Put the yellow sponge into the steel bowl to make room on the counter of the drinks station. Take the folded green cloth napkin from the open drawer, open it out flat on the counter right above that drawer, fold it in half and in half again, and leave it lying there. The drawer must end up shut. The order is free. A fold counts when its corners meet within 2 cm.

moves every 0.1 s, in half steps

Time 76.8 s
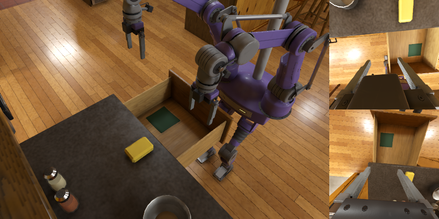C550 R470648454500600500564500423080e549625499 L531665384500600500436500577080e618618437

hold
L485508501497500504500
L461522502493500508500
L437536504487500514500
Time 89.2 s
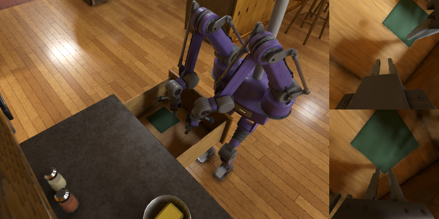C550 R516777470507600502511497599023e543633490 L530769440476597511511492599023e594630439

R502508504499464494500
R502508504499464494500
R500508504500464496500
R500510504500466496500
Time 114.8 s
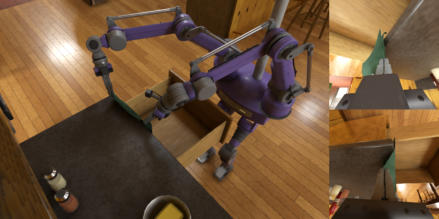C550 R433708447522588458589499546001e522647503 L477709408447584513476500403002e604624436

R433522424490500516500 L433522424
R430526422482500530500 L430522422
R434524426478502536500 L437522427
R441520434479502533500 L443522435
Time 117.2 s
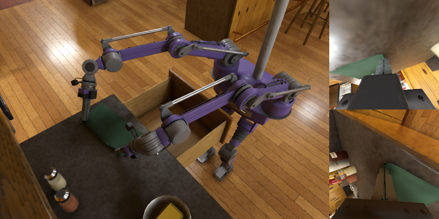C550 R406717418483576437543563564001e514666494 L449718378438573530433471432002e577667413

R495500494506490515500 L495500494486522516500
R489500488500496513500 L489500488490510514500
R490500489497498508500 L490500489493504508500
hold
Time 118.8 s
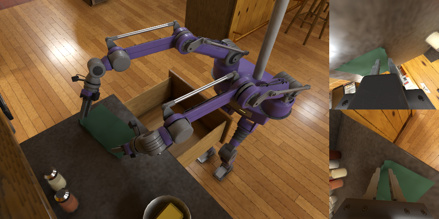C550 R407712418464586463530548582022e521656489 L449712377435570530433466434023e578664413

R505502506547508525500 L506496511520480487500
R505502504547508525500 L505500509523478488500
R506502503545508526500 L506502508523480488500
R507502505545508526500 L509502509522480486500
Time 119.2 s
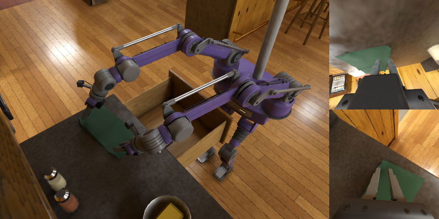C550 R408713419446584495528524593022e527654482 L451713379437571532442484420023e578663414

R505502506547510525500 L507502510522480486500
R505500506542508523500 L506502511519482488500
R505500504535506520500 L505502506516486492500
R502500504522504511500 L505500504509492495500
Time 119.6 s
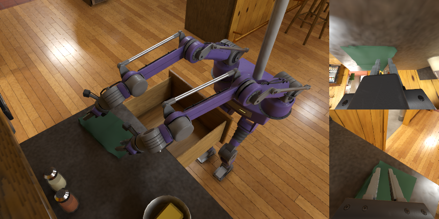C550 R409713420434573521531501595022e529658475 L452713381439572534452500412023e579662414

hold
hold
L498500501500500500500
hold
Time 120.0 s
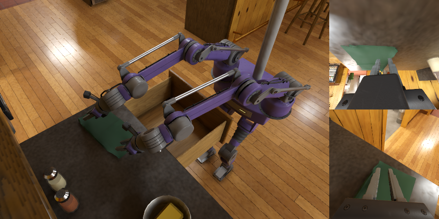C550 R409713420434572522532500595022e529660474 L452713381439572533452500412023e579662414

hold
R493512504 L497512495
R487524505 L497524490
R488528502 L498528492
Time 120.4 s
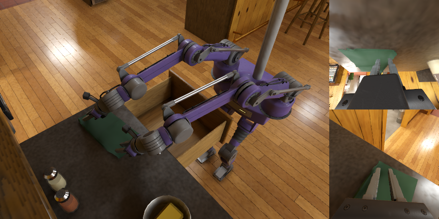C550 R407716421434572522532500595022e528661474 L452716380439572533452500412023e578664414

R495526498 L498524496
R500514500 L500514500
hold
R500500500
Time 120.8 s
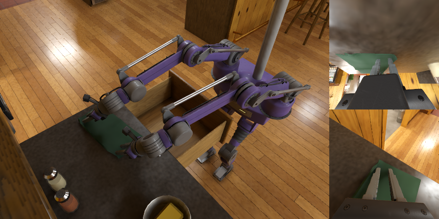C550 R407719421434572522532500595022e528663473 L452719380439572534452500412023e578665413

hold
hold
hold
R502502499 L500502500
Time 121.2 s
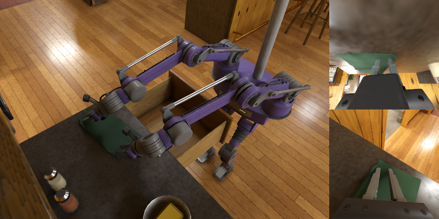C550 R407719421434572522532500595022e528663473 L452719380439572533452500412023e578665413

L500504500
R500502500
hold
R500502500501500502493 L500502500500500500493
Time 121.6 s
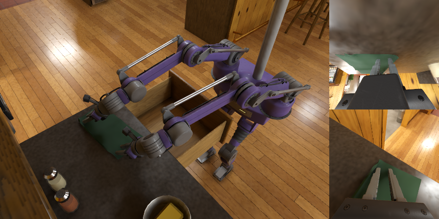C550 R407719421434572522532500595022e528663473 L452719380439572533452500412023e578665413

R502502499 L502504499
R502502499500500500490 L502502499500500500490
R502502499499500498495 L501504497499500498495
R502502499500500500494 L501504497499500498497
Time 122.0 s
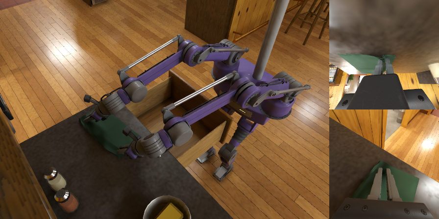C550 R408719421434572522532500595005e528662473 L452719380439572533452500412009e578665413

R502502499 L503504496
R502502499500500500495 L503504496500500500495
R502502499 L503504496
hold
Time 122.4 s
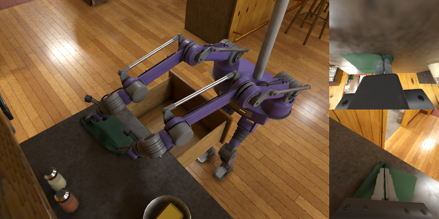C550 R408719420434571522532500595001e529661473 L452719379439572534452500412003e578664413

hold
hold
hold
R495494496 L497494495
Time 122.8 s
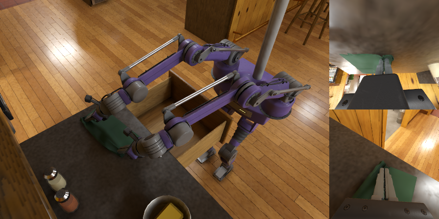C550 R408719420434572522532500595001e529661473 L452719379439572534452500412003e578664413

R492486493 L494486489
R487488489 L491488487497500504495
R486496487 L488496486497500506500
R491500491 L493502490498500505500
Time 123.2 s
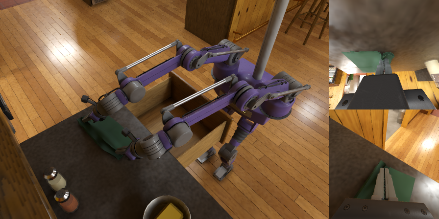C550 R406717418434572522532500595001e527668471 L450717377437571533452498412002e577668412

hold
hold
hold
hold
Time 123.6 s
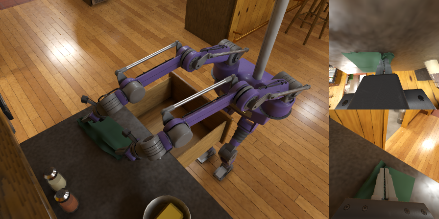C550 R406717418434572522532500595001e526669471 L450717377437570533452497412002e577668412

hold
hold
R505486506 L505484504
R511472512 L510468511
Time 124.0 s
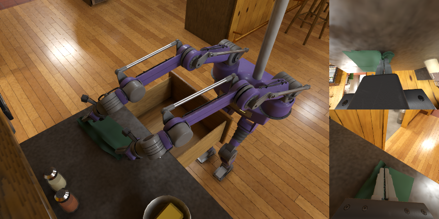C550 R406715418434572522532500595001e527667472 L451715377437570533452497412002e578666412

R515464517 L515462517
R517466520 L519464519
R517468520 L517468520
R514472518 L515474517
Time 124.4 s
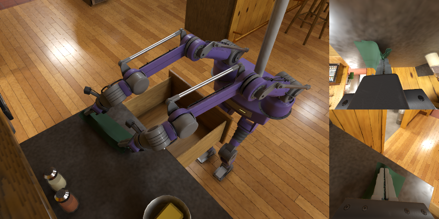C550 R410708422434572522532500595001e531656475 L454708381437570533452497412002e582656415

R508484511 L510484511
hold
hold
L499500498
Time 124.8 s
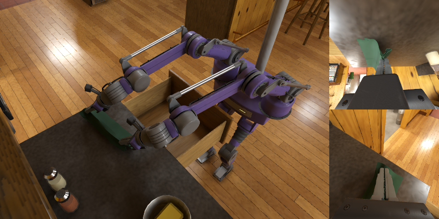C550 R411707423434572522532500595001e532653476 L455706382437570533452497412002e583653416

R499502498 L498502496
R489518488 L491518487
R479536477 L482536478500498500500
R475546474500494500500 L477544474499492498500
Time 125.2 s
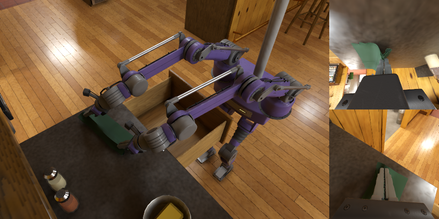C550 R408712420434572522531500595001e529659474 L452711379436570532453498412002e581658415

R479544477500486500510 L481544476501486497510
R485534485500482500506 L487536484503482496506
R490528489500482500524 L490526489502480495521
R492516489500488500500 L490514489
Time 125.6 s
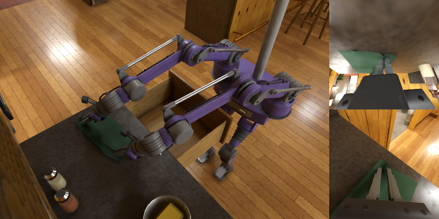C550 R405719417432572514520500598022e528662474 L449718376435572525464500407006e579663414

R490504489500496500515 L491504491499496498524
R495488494 L495490494
R503474501497502499500 L501474502
R513462511492508497500 L511462512493508499500
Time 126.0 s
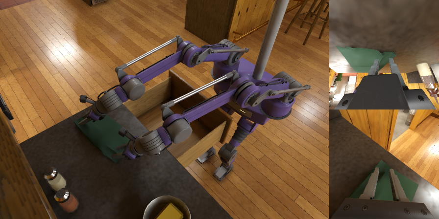C550 R404715416432572513520501598029e527663473 L449715375435573524464499407030e578664414

R516460519484518495500 L516460519483516498500
R514472518471530492500 L514472518472528494500
R510486515462540488500 L512486514462536493500
R509494513460544487500 L510494511458538493500
